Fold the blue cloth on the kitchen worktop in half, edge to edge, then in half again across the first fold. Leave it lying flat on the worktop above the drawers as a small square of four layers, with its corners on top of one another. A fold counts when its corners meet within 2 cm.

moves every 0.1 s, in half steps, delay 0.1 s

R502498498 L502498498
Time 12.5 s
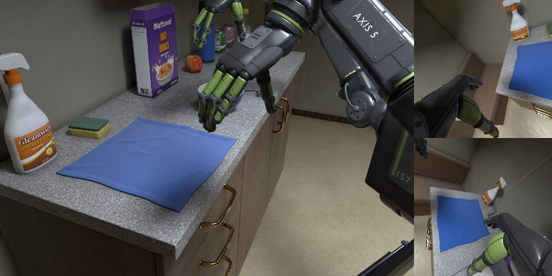C529 R512551455501600500407501463096t515488623i521606624m504606625r487607622l472604602e586542502 L517557371500600500593500537096t515512623i521394624m504394625r487393622l472396602e579550327

hold
Re499500504 L502500500e498498498
Re500498508 Le495496495
R502500500e500496510 Le494494493
Re498496513 Le494492491
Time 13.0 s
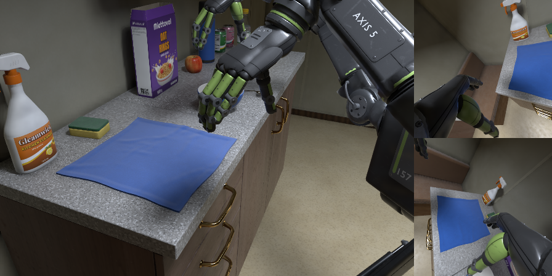C529 R512551455501600499407501463096t515488623i521606624m504606625r487607622l472604602e586541503 L517557371500600500593500537096t515512623i521394624m504394625r487393622l472396602e579550327

Re497494515 Le494490489
Re497492515 Le491488487
Re497492517 L504500497e491488486
Re495492517 Le493486485
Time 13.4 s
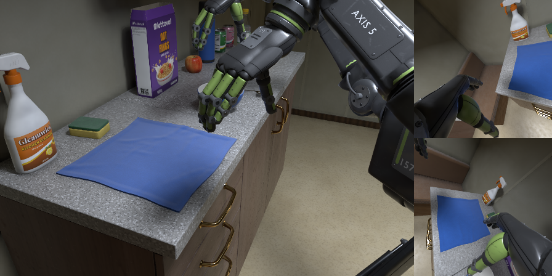C529 R512551456501600499407501463096t515488623i521606624m504606625r487607622l472604602e585540506 L517557371500600500593500537096t515512623i521394624m504394625r487393622l472396602e577547324

Re495492515 Le493484487
Re495492515 Le494484489
Re495494515 Le494486489
Re493496514 Le494486491
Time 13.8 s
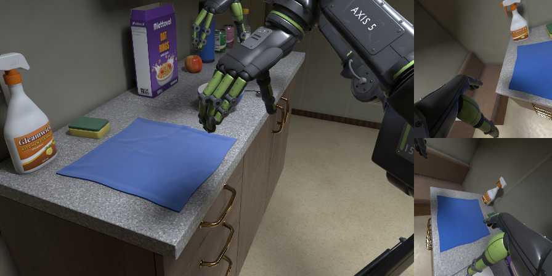C529 R512551456501600499407501463096t515488623i521606624m504606625r487607622l472604602e585537509 L517557371500600500593500537096t515512623i521394624m504394625r487393622l472396602e576544320

Re492496512 Le494484493
R502496498e492498512 L504498499e494486493
Re492500510 Le497488495
Re495502507 Le497490496
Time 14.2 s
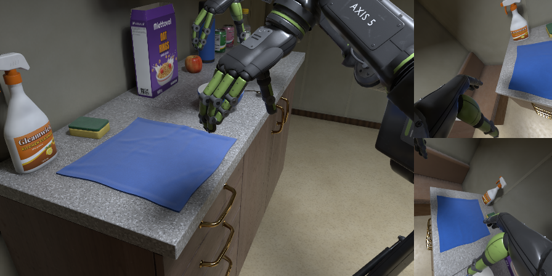C529 R511551455501600499407501463096t515488623i521606624m504606625r487607622l472604602e583536512 L517557371500600500593500537096t515512623i521394624m504394625r487393622l472396602e575541318

Re495502505 Le498490498
R504494499 L504496499
hold
hold
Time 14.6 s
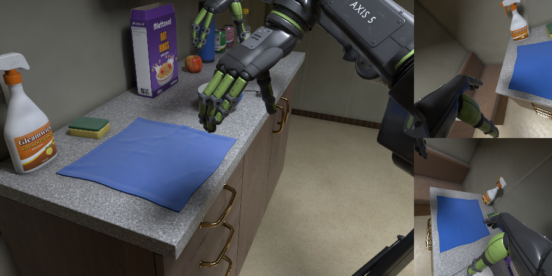C529 R511551455501600499407501463096t515488623i521606624m504606625r487607622l472604602e582536513 L517557371500600500593500537096t515512623i521394624m504394625r487393622l472396602e574539317

hold
hold
hold
R504522491500504502500t500504501i500495501m500495500r500495500l500497502 L485514505500516502500t500496501i500505501m500505500r500505500l500503502e501494496
R505548487500506502500t500510501i500490501m500489500r500489500l500492504 L466532511500530502500t500490501i500510501m500511500r500511500l500508504e500504492
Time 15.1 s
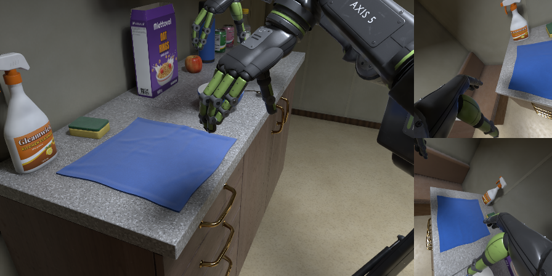C529 R512551455501600500407501464096t515488623i521606624m504606625r487607622l472604602e582536513 L516558371500600500594500535096t515512623i521394624m504394625r487393622l472396602e574539317

R505556485500506502500t500511501i500487501m500488500r500488500l500491504 L459542510500534502500t500489501i500513501m500512500r500512500l500509504e496522493
R505556485500508502500t500511500i500490500m500488500r500488500l501492504 L459544510500536502500t500489500i500510500m500512500r500512500l501508504
R507556482500508502500t500512500i500489500m500488500r500488500l501493503 L459544510500536502500t500488500i500511500m500512500r500512500l501507503
R506554480500506502500t500504500i500499500m500499500r500494500 L459546510500536502500t500496500i500501500m500501500r500506500
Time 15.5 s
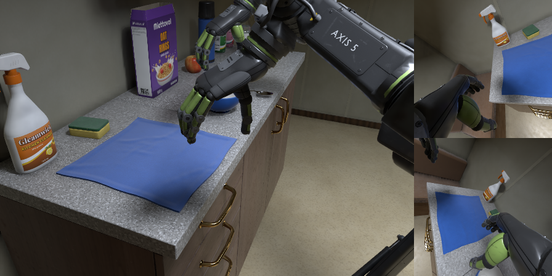C529 R512564452499600500405499469075t515501624i521591626m504592625r488592622l472595607e576551514 L507567374499600500600501509075t515499624i521409626m504408625r488408622l472405607e574543315

R507558484500508500500t500516500i500492500m500496500r500494500l500492502 L459548510502536502500t500484500i500508500m500504500r500506500l500508502
R507554486500508502500t500510500i500491500m500491500r500492500l500488501 L462546512503536504500t500490500i500509500m500509500r500509500l500512501
R507554484500508502500t500511500i500489500m500488500r500488500l500488500 L462548514501536504500t500489500i500511500m500512500r500512500l500512500e493518514
R507556484500508502500t500502500i500495500m500488500r500495500 L460550514500536502500t500498500i500505500m500512500r500505500e497504515
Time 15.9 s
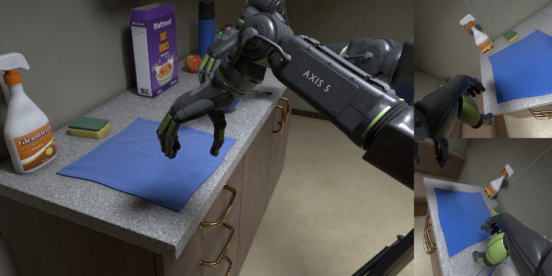C529 R513577449498600499403498475052t515515625i521581626m504583625r488582622l473582610e569573508 L497578377498600501598502482052t515485625i521419626m504417625r488418622l473418610e572551316

R507556484500508502500t500502500i500495500m500495500r500495500 L460550512500536502500t500498500i500505500m500505500r500505500e493504524
R507556484500506502500t500502500m500497500 L459554510501534504500t500498500m500503500r500502500e491510528
R505554483500506502500t500507499i500495499m500499499 L459556510503534504500t500494499i500505499e490518539
R505550485500506502500t500502500i500499500m500499500 L463552510502534502500t500498500i500501500m500501500e492524549
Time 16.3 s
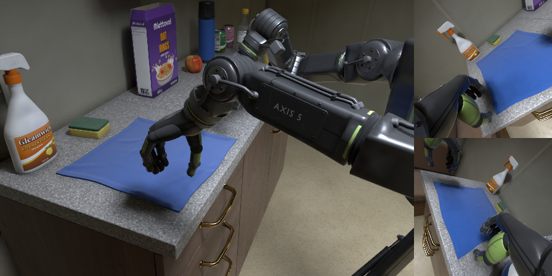C529 R514591446497600499402497480042t515518625i521575626m504575625r488575622l473577609e571584506 L488590380498600501590503456042t515482625i521425626m504425625r488425622l473423609e571552321

R506530491500504500500 L479532506500520502500
L495508503500506502500
hold
hold
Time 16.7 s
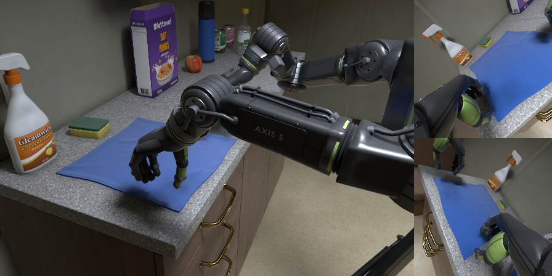C529 R514596444497600499402496483040t515520624i521575626m504574625r488575622l473577609e573588505 L483596381497600502583503445040t515481624i521425626m504426625r488425622l473423609e569556328

L504496497
hold
L504496497
R502496498 L505494497
hold
